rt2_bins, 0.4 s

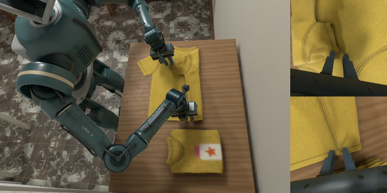R 507 -173 24, 25 -1 -97, 97 -1 25, 22. L 410 129 28, 30 -1 -95, -95 1 -30, 21. Base. Camera 476 -500 921, -18 43 -89, 98 8 -16

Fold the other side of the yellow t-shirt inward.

0 114 128 128 129 148 128 204 114 126 127 128 155 128 201 128 128 128
